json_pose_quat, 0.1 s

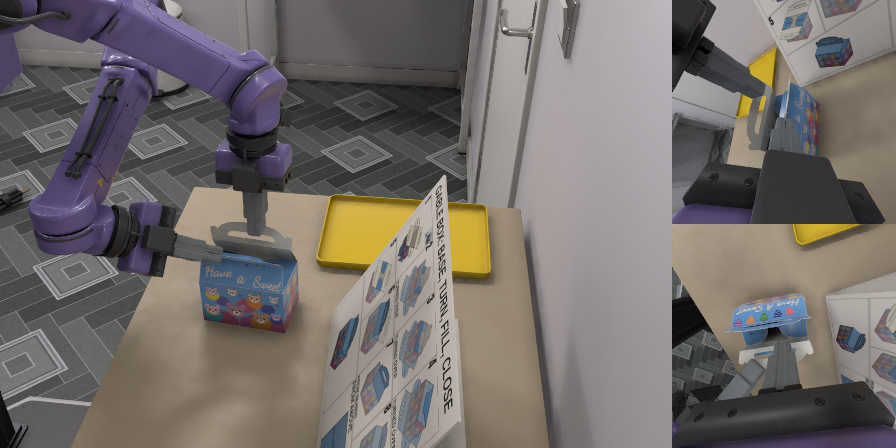R 539 -38 176, -1 -6 -100, 100 -10 0, 0. L 479 -74 145, 75 42 -51, -8 -72 -69, 0. Base. Camera 761 -916 837, -10 80 -59, 99 12 0
{"right": {"position": [0.539, -0.038, 0.176], "rotation": [0.019, 0.740, 0.672, -0.025], "gripper": 0.000}, "left": {"position": [0.479, -0.074, 0.145], "rotation": [0.327, -0.849, 0.189, -0.370], "gripper": 0.000}, "base": [0.000, 0.000, 0.000]}

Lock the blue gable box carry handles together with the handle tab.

{"right": {"position": [0.547, -0.039, 0.183], "rotation": [-0.044, 0.739, 0.671, 0.049]}, "left": {"position": [0.480, -0.063, 0.146], "rotation": [0.254, -0.876, 0.159, -0.378]}}
